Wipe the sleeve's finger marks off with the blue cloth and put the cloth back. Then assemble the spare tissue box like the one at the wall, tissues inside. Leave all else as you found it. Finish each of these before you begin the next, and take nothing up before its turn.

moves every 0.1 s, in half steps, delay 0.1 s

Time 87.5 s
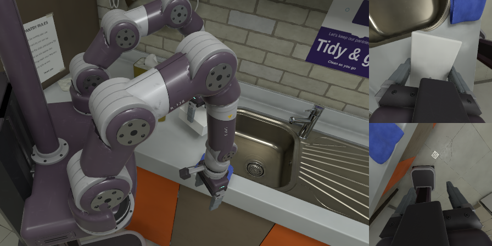C542 R533677365499600501545502411080e509554353 L530677462499600500427499432091e492563445

B456534554
B455535555
B458533551
B465527543
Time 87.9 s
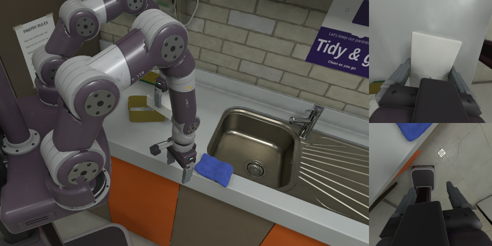C542 R508676387500600501558500419080e488554371 L491677484500600500438500422091e458563460

B475519531
L508498493 B488510516
B494507509
B491514515
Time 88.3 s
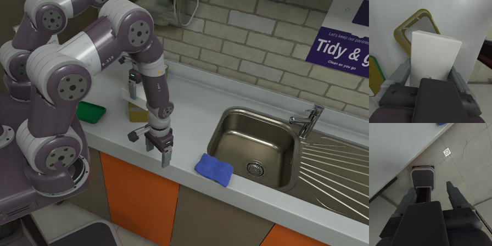C542 R493676399500600501566500425080e475554381 L466677493501600500446500416091e436563466

B482526528
B474537540
B469544548
B466547552
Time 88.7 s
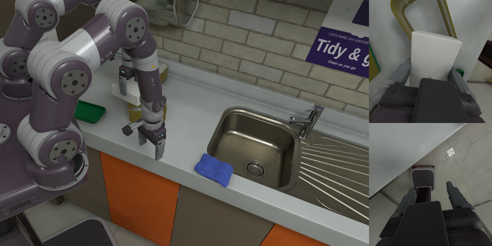C542 R482677410499600501571502430080e463554391 L449677502499600500452500412091e418563474

B467546551
B471540544
B477532535
B486520523
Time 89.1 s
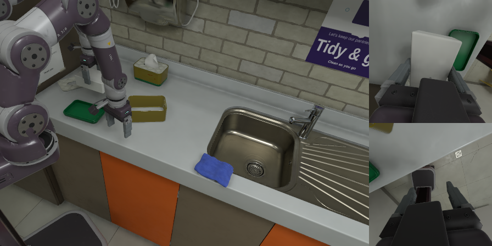C542 R452676431500600501581500441080e439554409 L405677517501600500466500406091e382563484

B494508510
hold
hold
hold
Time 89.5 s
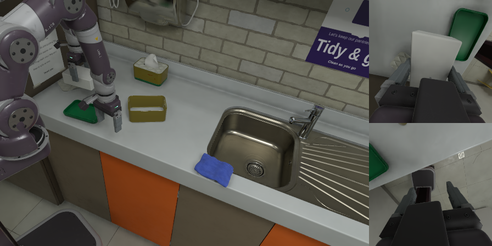C542 R444676435500600501583501445080e432554413 L394677519500600500470500405091e371563485

hold
hold
hold
hold
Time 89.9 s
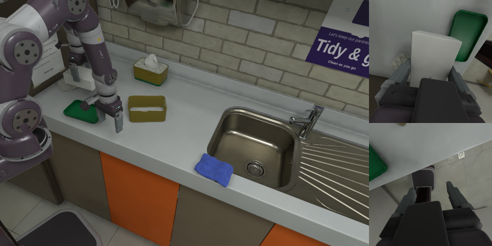C542 R445676435500600501583501444080e431554413 L395677519500600500470500405091e371563485

hold
L505500482501500503500
L508500461
L512500438501498505500
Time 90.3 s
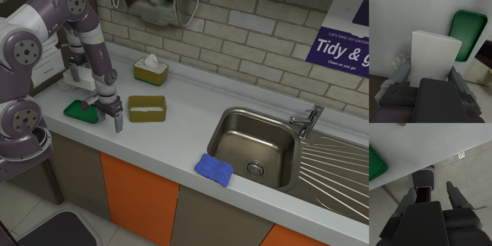C542 R445676435500600501583501444080e431554413 L395677518499600500470500405091e372563484

L516500419502498508500
L520506412502498508500
L521514415503498506500
L518532425
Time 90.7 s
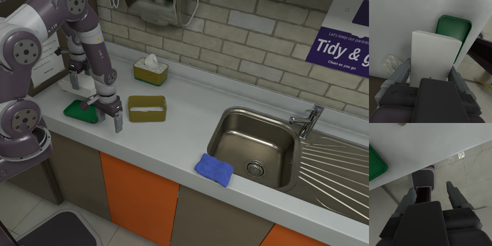C542 R445676435500600501583501444080e431554413 L399678502494600502471501404091e377560476

L515546437499500502500
L510554458
L505552475
L505542487
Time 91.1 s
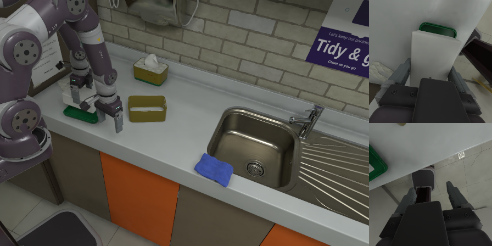C542 R445676435500600501583501444080e432554413 L402687489492600503472500404091e385566471

L504530493
L505516496
L505508496
L505506496499500495500
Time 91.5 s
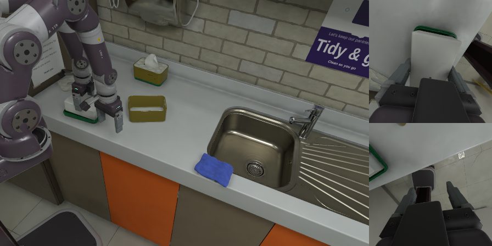C542 R445676435500600501583501444080e431554413 L403695487492600503471500404091e389572472

L501508498498500492500
L497510501498500492500
L493512501498500492500
L494510499498500492500
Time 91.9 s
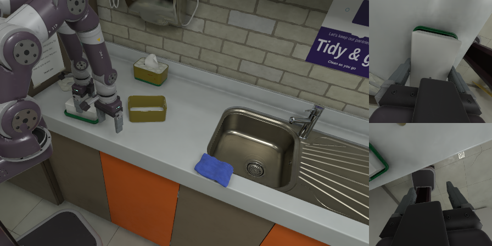C542 R445676435500600501583501444080e431554413 L404697487496600501471500404091e389573473

L494506499
hold
hold
hold
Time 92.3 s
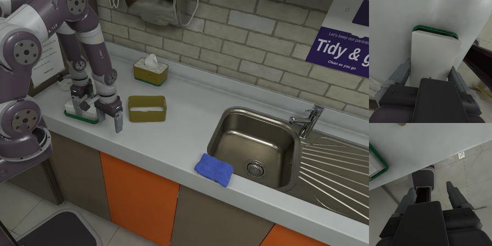C542 R445676435500600501583501444080e431554413 L403698487500600500472500404091e388574475

L498498499500500500500
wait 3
R503498506500504500460 L499498497500500500514
R512498519500510500460
R525500537500522500460
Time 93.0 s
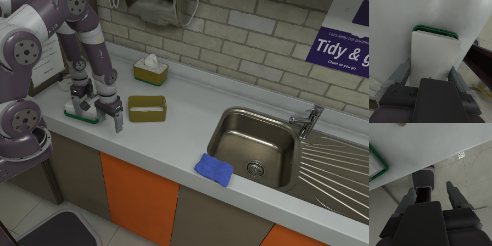C542 R445676436500600501583501444080e432554413 L403698487500600500472500404094e388574475

R537500556500532500480 L500496500
R547500566500538500500 L498488499
R554498570500542500500 L497476498
R553502572501544498500 L496460500
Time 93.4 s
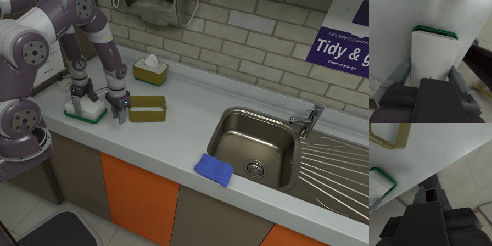C542 R453677446499600500568501427030e435558417 L403697487500600500472500404094e387573475

R551506575501542498500 L497448501
R549508576501542498500 L497444498500500500500
R548512573501542498500 L497448498
R546518565501538498500 L498462499
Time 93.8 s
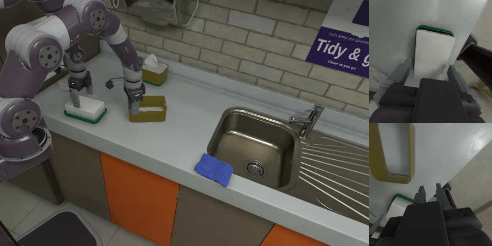C542 R465678463499600500542500409030e440568425 L403687488500600500472500404094e383565472

R541524558503534499500 L499480497
R527524541503524499500 L500492496
R515518522503514499500
R505508507
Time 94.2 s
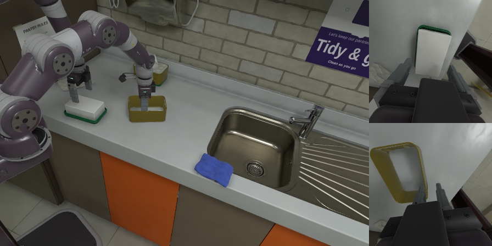C542 R473683475499600499518500402030e445580431 L403682487500600500472500404094e381560470

R500500500501502498500
hold
R498498499
hold
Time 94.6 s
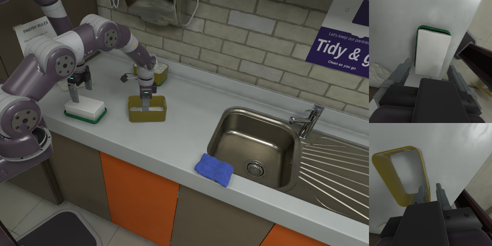C542 R474684476500600500515500401030e445582431 L403682487500600500472500404094e381560470

hold
L498498499
L497498501
hold
L498500499
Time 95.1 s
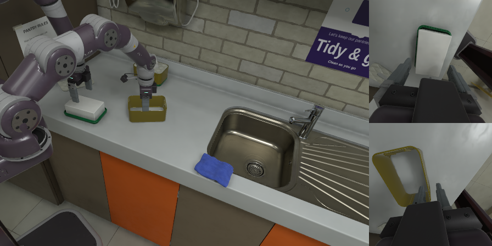C542 R474684476500600500515500401030e445582431 L403682488500600500472500404094e381560470

hold
hold
R506510506503500499500
R511522513504500500500
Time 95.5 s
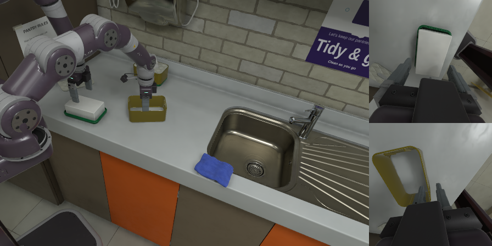C542 R474684477500600500515500401030e445582431 L403682488500600500472500404094e381561471

R512536511504500500500
R509544508
R504540505503500499500
R501530503
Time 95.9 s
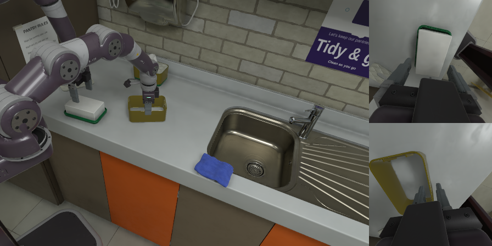C542 R477692479499600502515502401030e447590433 L403682488500600500472500404094e381561471

R497516501
hold
hold
R499498497500500500471
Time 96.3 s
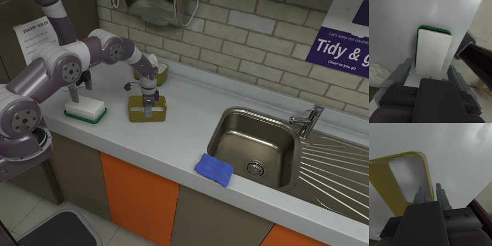C542 R477696480500600503515503401030e447593434 L403682488500600500472500404094e381561470

hold
R498500499
R498500499
hold
hold
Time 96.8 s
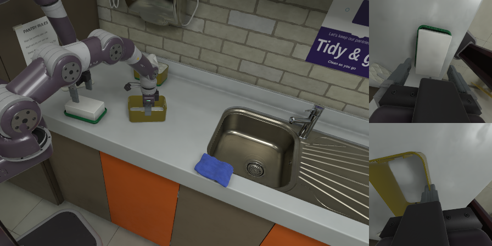C542 R477696480500600503515503401002e447593434 L403682488500600500472500404094e381561471

R499492497 L490492501500492500500
R499480497 L481486505500480500500
R491458500500502500500 L465482510500464500500
R476444502500504500500 L447482511500452500500
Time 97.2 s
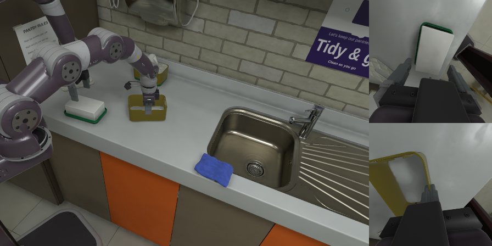C542 R477693480500600503515503401002e447592433 L400681489500600500482500402094e380559471

R453438510500508500500 L439484514500442500500
R433442517500512500500 L436488516500438500500
R416454521500516500500 L433492517502436501500
R405466522500518500500 L433496517502436501500
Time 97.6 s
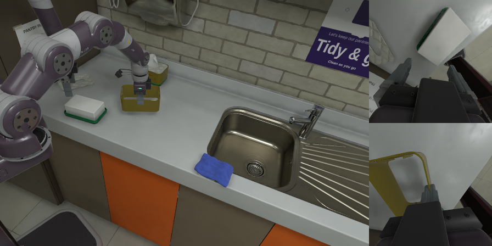C542 R463680483501600503506503400002e438579434 L385678493501600500531500405094e369555474

R400478521501520503500 L434496515499436502500
R400486521501520503500 L437494514499436502500
R399492520501520503500 L439494514502438501500
R400496519502518501500 L443494516502444501500
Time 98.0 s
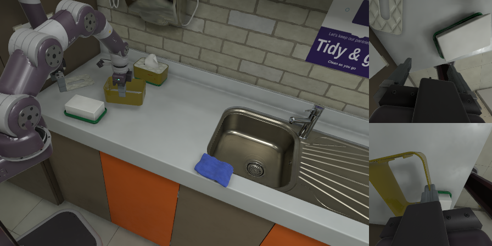C542 R445677488501600503493503400002e429575436 L373677496501600500567500426094e363553477

R400500519502518501500 L455496511499460502500
R400502519502520501500 L471496506499474502500
R408502519502518501500 L487498502
R421500517502516501500
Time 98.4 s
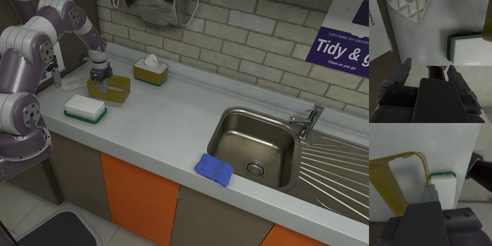C542 R423678492502600503478503402002e416574438 L365677499500600500585500447094e356553479

R443498511501512503500 L502498497502500501500
R466496503501508503500
R484496500
hold
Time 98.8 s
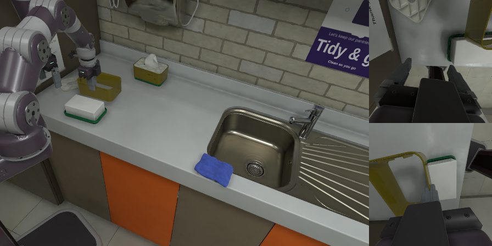C542 R412678495501600503470503405002e409575440 L365677499500600500585500447094e356553479

L499498497
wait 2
R500498496501500498500
hold
L500498496
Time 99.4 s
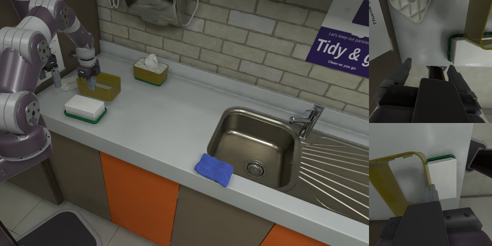C542 R412678495501600503470503405002e409575440 L365677499500600500585500447094e356553479

hold
hold
hold
B499503501
B496512503
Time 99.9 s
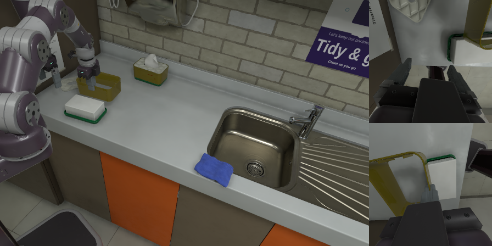C542 R412678495501600503471503405002e408575440 L365677499500600500585500447094e356553479

B493519504
B494517504
hold
hold
